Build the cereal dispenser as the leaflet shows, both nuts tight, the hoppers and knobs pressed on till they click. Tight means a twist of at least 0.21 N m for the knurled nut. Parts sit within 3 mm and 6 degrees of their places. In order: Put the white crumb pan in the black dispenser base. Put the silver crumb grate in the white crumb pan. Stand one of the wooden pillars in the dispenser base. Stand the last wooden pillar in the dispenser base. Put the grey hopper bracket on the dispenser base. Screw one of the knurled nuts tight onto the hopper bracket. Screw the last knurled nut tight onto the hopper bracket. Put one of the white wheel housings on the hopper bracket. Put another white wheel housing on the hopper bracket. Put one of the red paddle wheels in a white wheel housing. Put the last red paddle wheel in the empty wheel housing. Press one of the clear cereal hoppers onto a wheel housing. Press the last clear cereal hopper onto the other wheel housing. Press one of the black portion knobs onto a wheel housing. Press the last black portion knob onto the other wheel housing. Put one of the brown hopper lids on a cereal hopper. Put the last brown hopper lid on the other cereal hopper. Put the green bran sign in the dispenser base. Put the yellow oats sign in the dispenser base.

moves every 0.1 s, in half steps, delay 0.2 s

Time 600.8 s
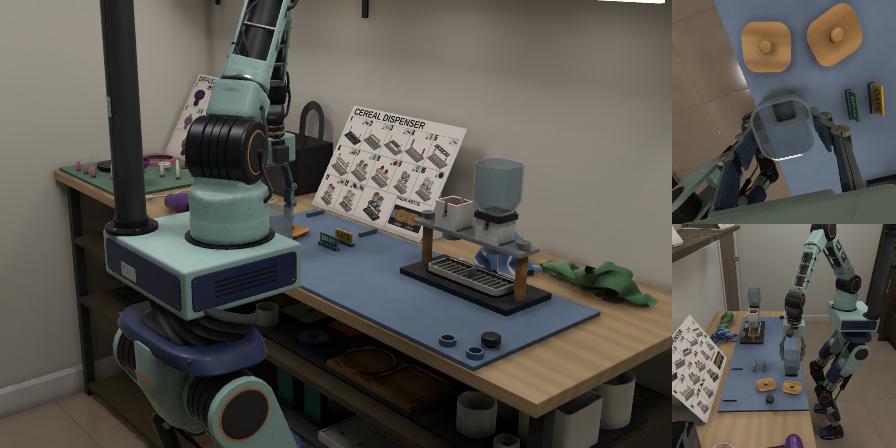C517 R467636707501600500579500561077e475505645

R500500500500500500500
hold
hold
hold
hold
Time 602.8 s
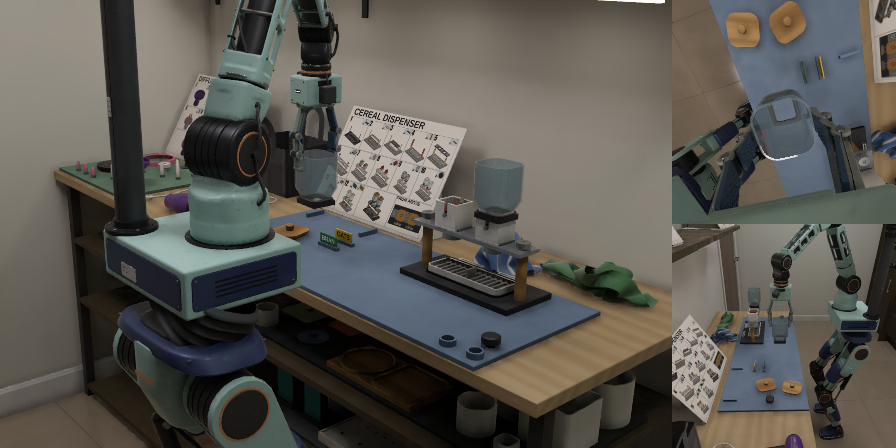C517 R494601699500600501579500561077e479492622

R578450474
R580454473
R583460474
R578468474500498500500
R575472473
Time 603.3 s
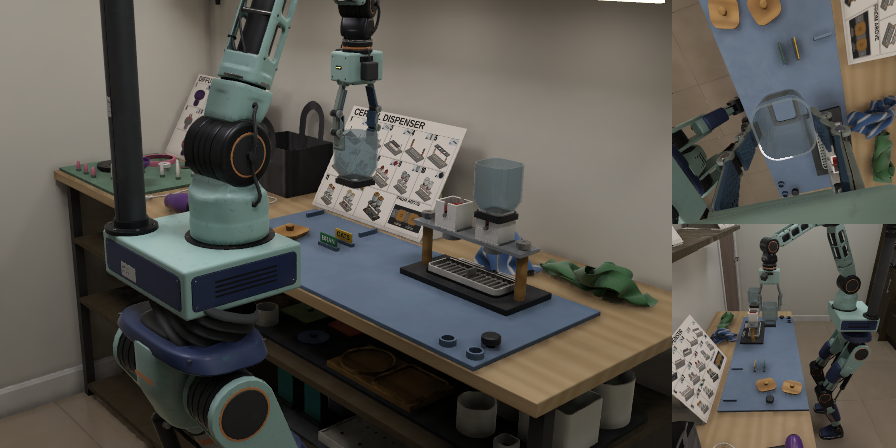C517 R515588693500600500578500562077e483490616

R571478473
R572484470
R571492468
R573494468
R571496468
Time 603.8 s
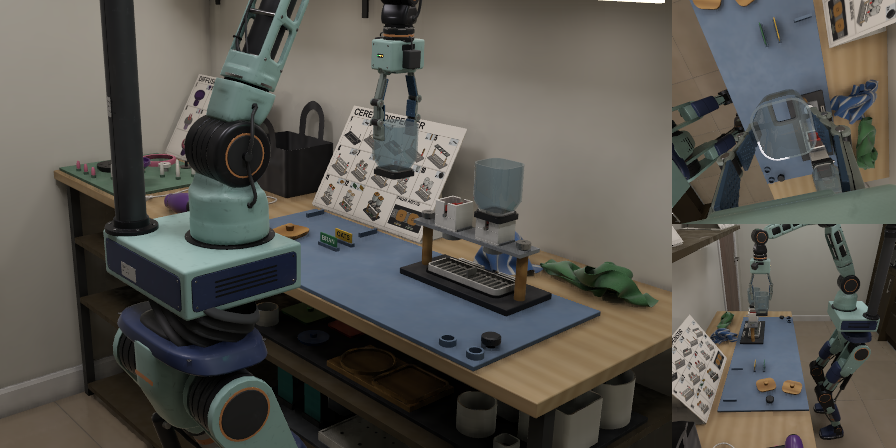C517 R535582685500600500578500563077e488491614

R569500469
R571500468
R569500469
R562504472
R551510477
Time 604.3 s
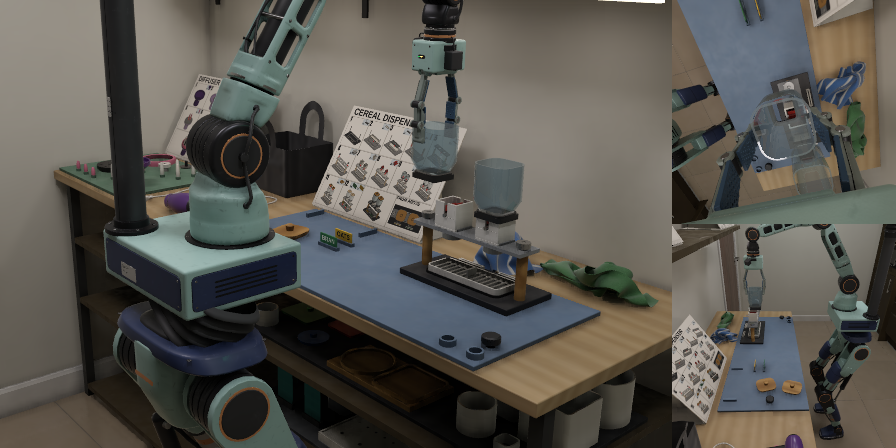C517 R555582677499600500578500563077e496494613

R531522487
R513532495
R502534499
R500530500
R500516500
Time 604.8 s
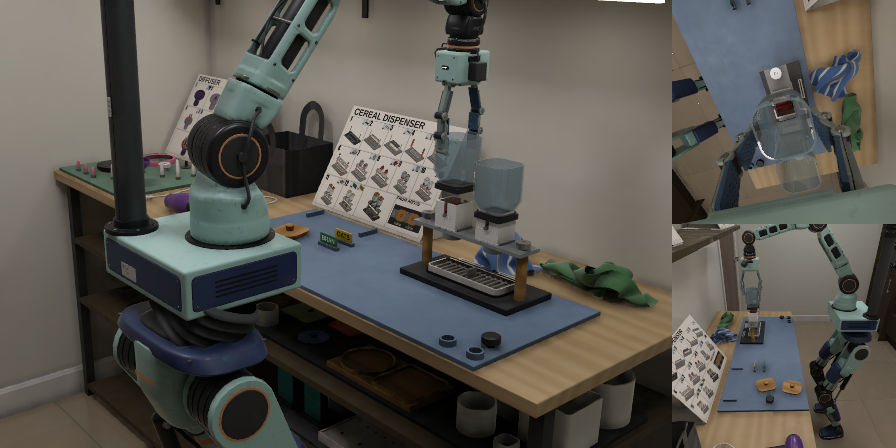C517 R564587673500600500578500563077e502498613

hold
hold
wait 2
R497504499
R497506499
R497508499
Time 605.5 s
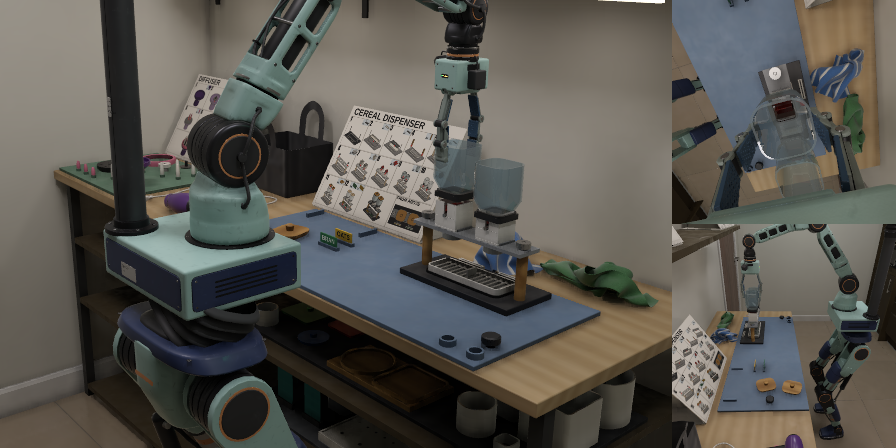C517 R564591673500600500578500563077e503498614

R500506500
R500504500
hold
hold
hold
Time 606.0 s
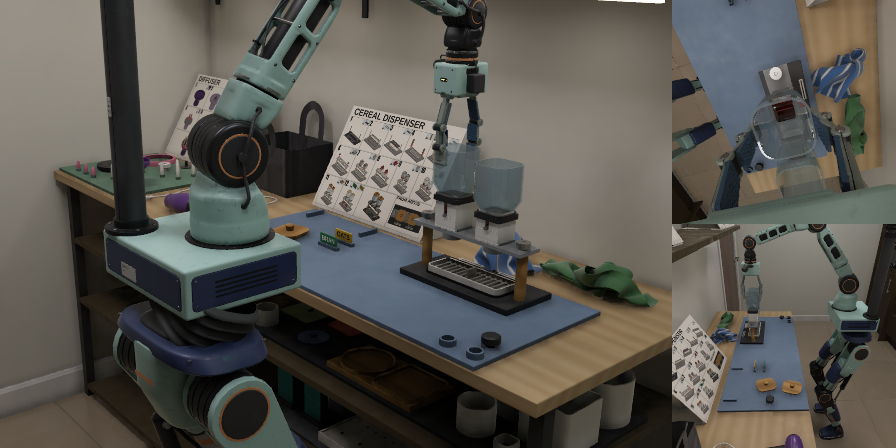C517 R564592673500600500578500563077e503498614

R500502500
R500504500
R500506500
R500506500
R500506500
R500504500
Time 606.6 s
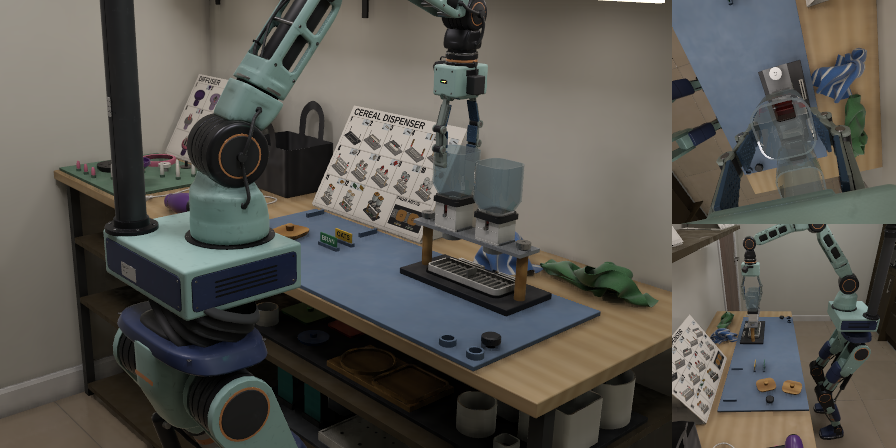C517 R564593673500600500578500563077e503498614

hold
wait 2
R500502500
R500506500
R500508500
R500508500
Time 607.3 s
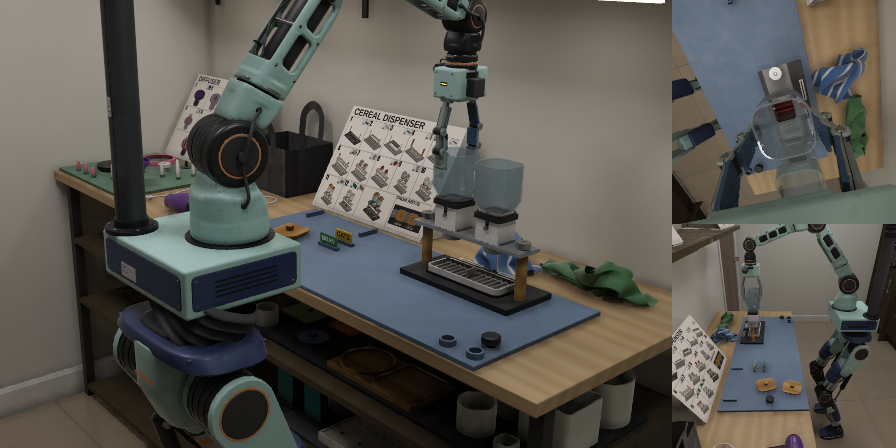C517 R564595673500600500578500563077e504499614

R500510500
R500512500
R500512500
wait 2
R500508500
R500506500
R500502500
R500500500
R500496500
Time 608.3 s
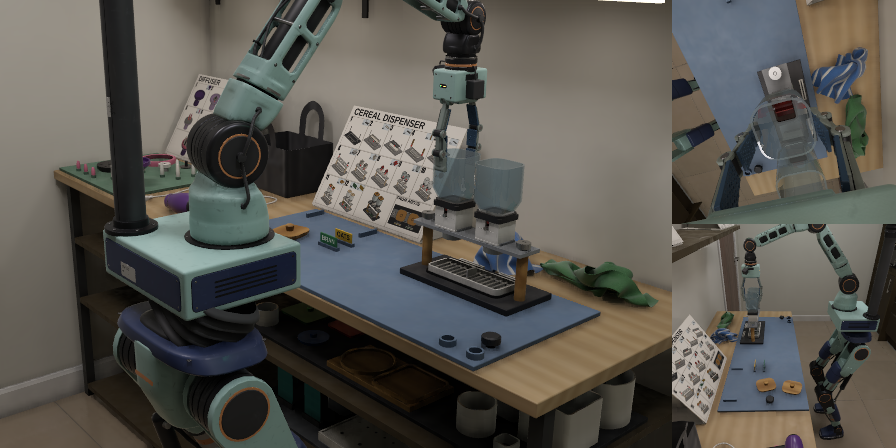C517 R564595673500600500578500563077e504499614

R500494500
R500494500
hold
hold
hold
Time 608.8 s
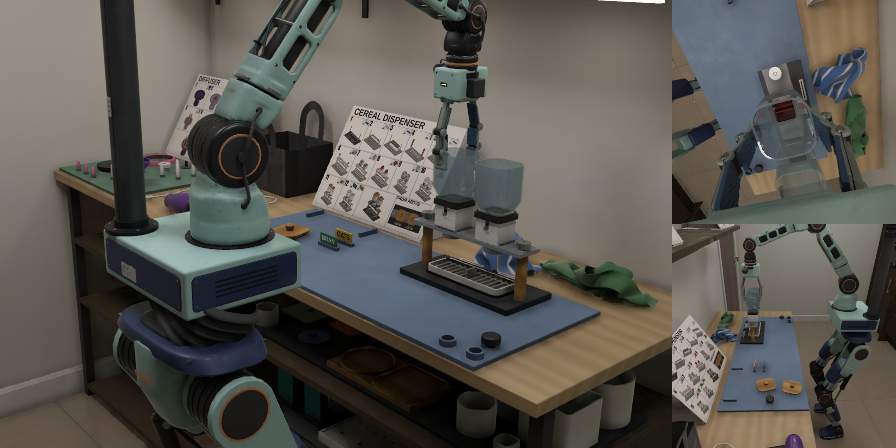C517 R564595673500600500578500563077e504499614

R500502500
R498504501
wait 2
R500500500
hold
R500500500500500500521
hold
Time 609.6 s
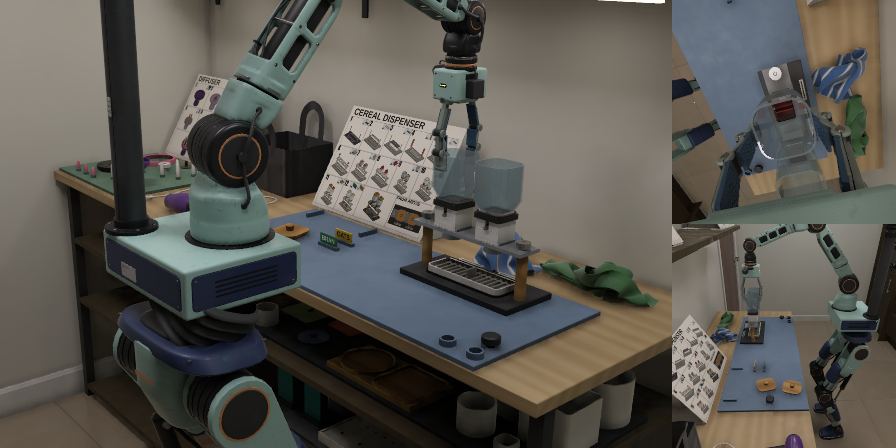C517 R564595673500600500578500563077e504499614

hold
hold
hold
hold
R500482500
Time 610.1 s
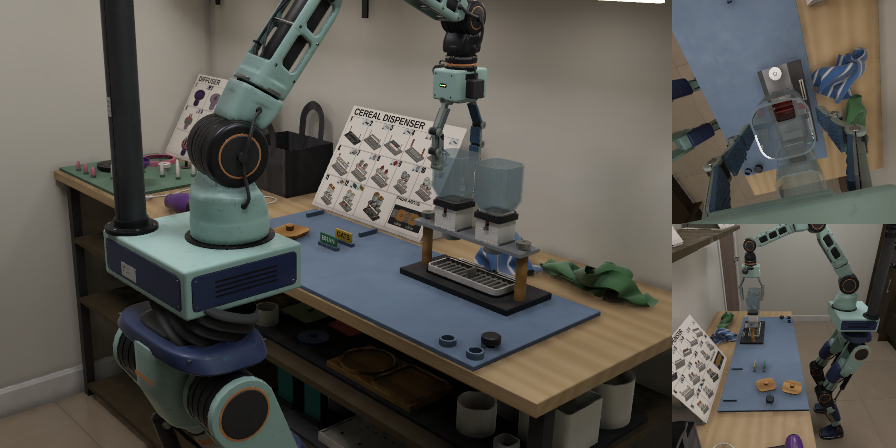C517 R564595673500600500578500563098e504499614

R500462500
R495448498
R491448493
R492452490
R492464490
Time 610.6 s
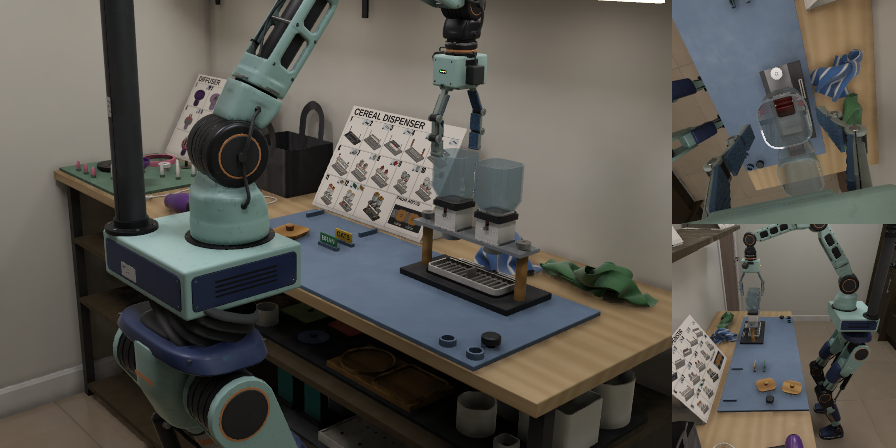C517 R563587672500600500578500563098e502497613

R496480495
hold
hold
hold
hold
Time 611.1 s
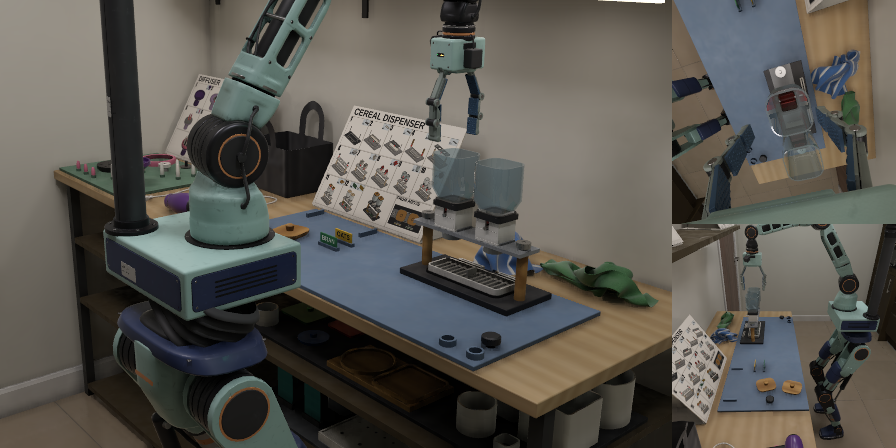C517 R562580671500600500578500563098e499495611

B500498500
B500495500
B500490500
B500485500
B500481500
B501478500
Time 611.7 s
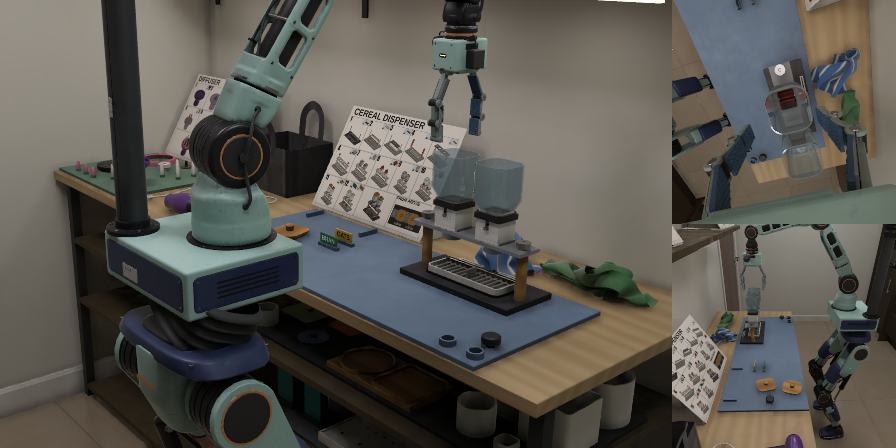C517 R563580669500600500578500563098e500495610

B501475500
B500472500
B500469500
B501467500
B501465500
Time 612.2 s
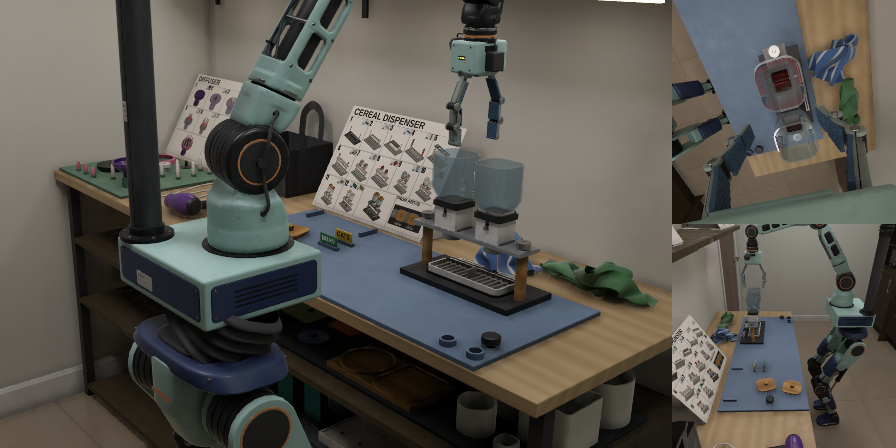C517 R571580660500600500578500563098e508495600

B500464500
B500463501
B501462501
B501461500
B501463500
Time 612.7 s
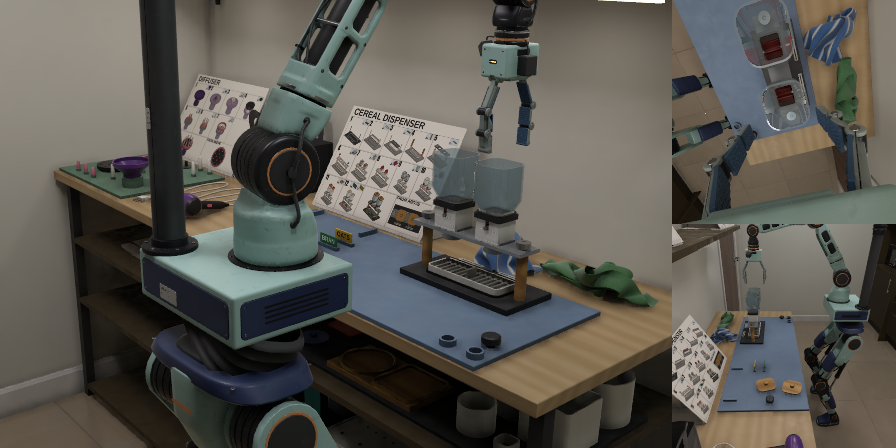C517 R584580645500600500578500563098e521495586

B500463500
B500465500
B501466500
B501468500
B500471500
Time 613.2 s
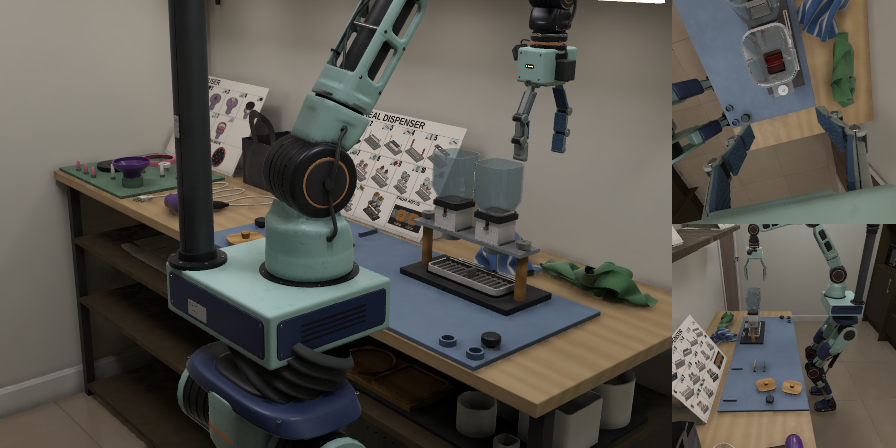C517 R597580630500600500578500563098e534495571

B500474500
B500477500
B501481500
B501484500
B500489500
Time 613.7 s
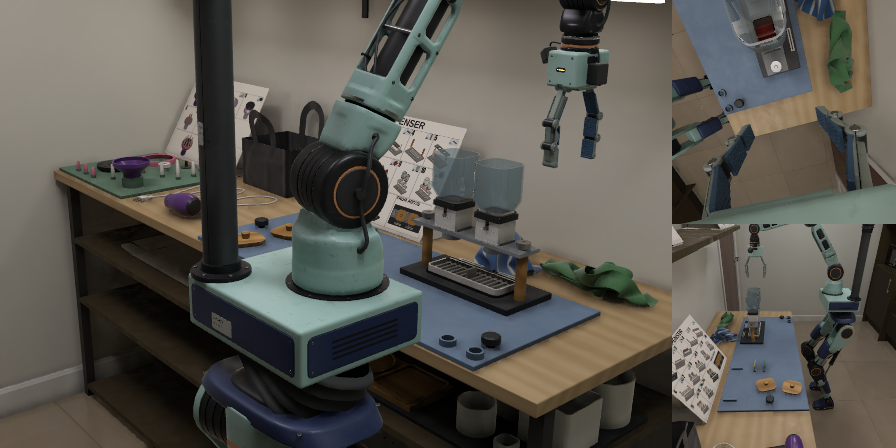C517 R607580619500600500578500563098e544495559

B500493500
hold
hold
hold
hold
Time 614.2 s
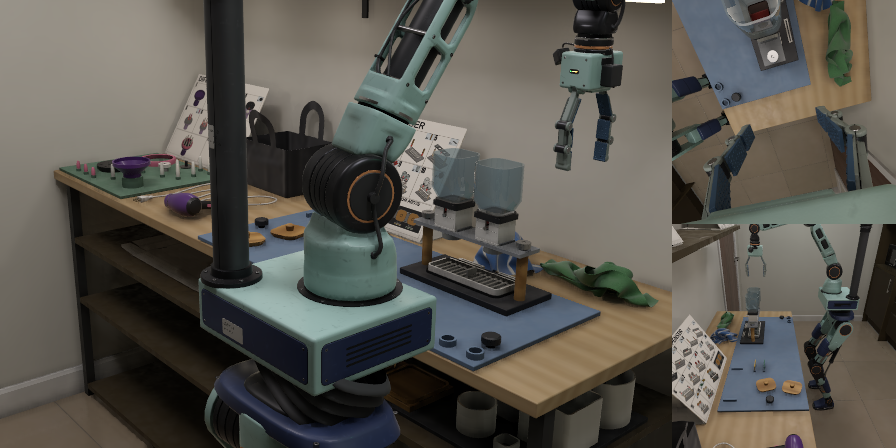C517 R611580615500600500578500563098e548495555

hold
R497504497501506502460
R493506494502514504460
R491510489502524504460
R487516484502530506460
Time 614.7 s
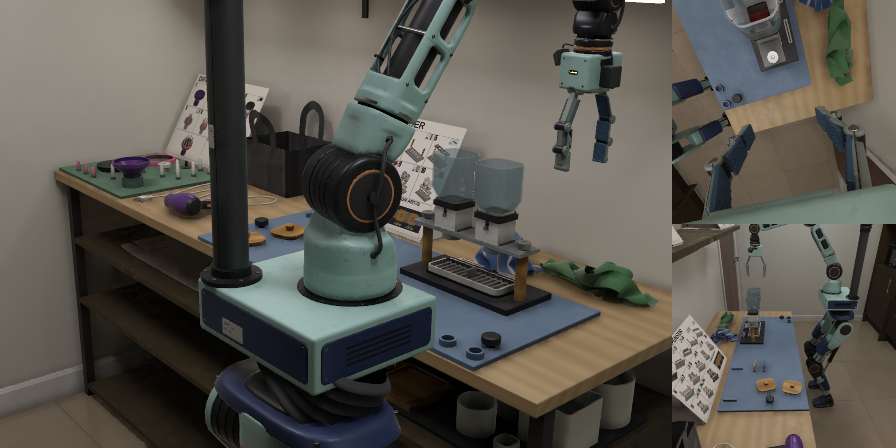C517 R610581615499600500580500561093e548495555

R484518483503534507469
R483518481503536507500
R482518484503536507500
R482520484501536508500
R485518485501536508500
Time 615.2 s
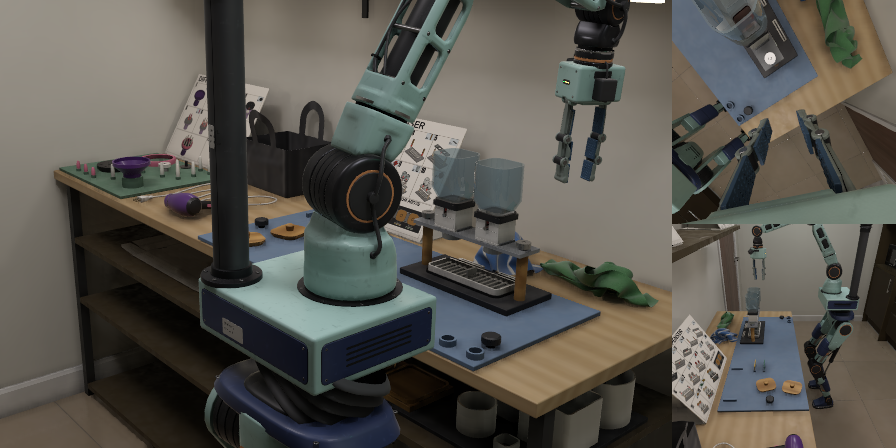C517 R607585610494600504594504534043e546493553

R484518483503538507500
R483518481503536507500
R483520481503536507500
R484520483501536508500
R485520485500536511500
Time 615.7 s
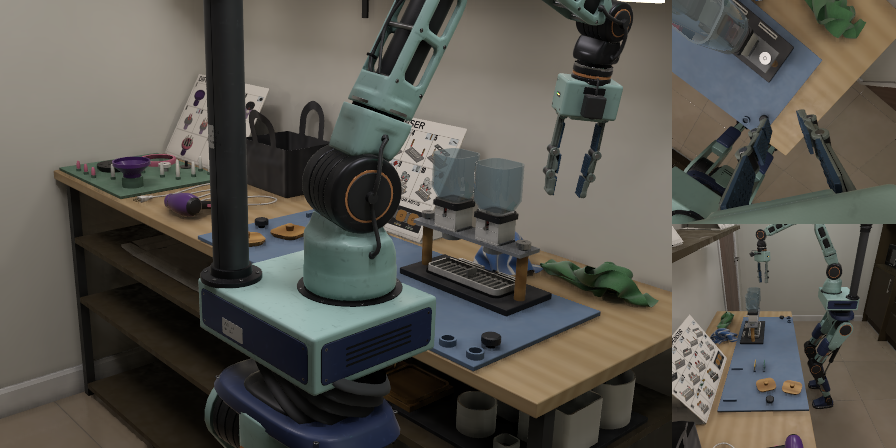C517 R602590605489599509599511501043e543492550

R485520485500534511500
R487522484498534512500
R487522484497534514500
R487524484497532514500
R487524484496532517500
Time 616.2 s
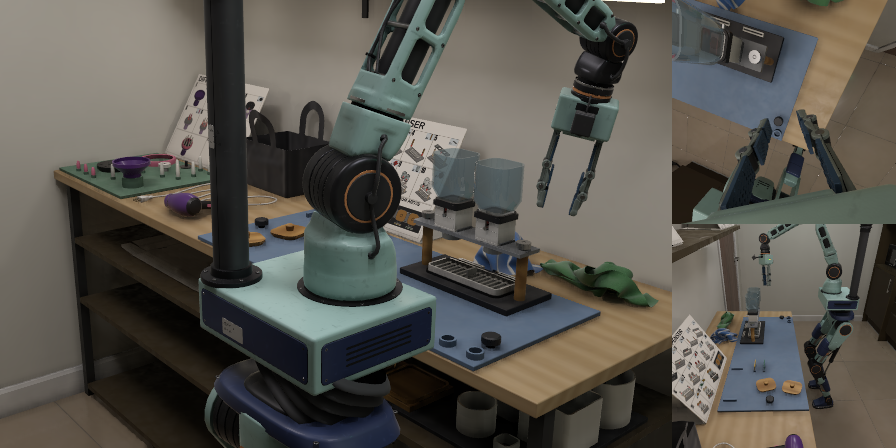C517 R598596601483598513593520468043e543491548

R487524484494532518500
R487526484495530519500
R489528483493530520500
R489528483494530522500
R489528485494530522500
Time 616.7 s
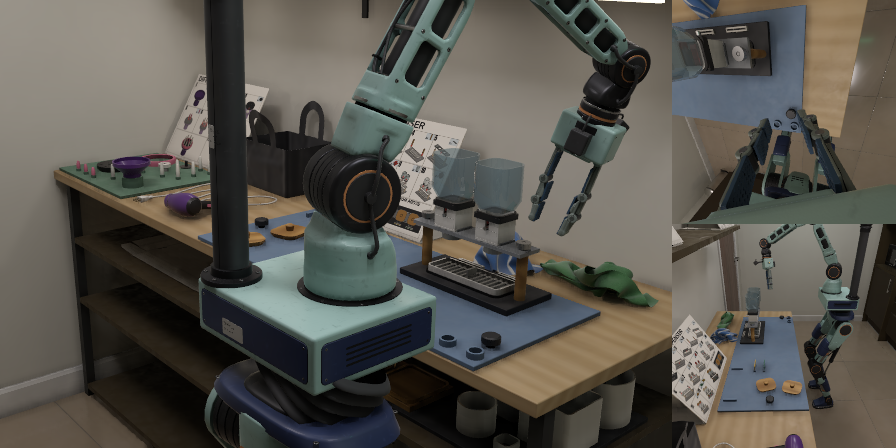C517 R595603597472595516575532442043e547493549

R489528485493530520500
R489528485493530520500
R489526485493530520500
R489528485494530522500
R489528485494530522500
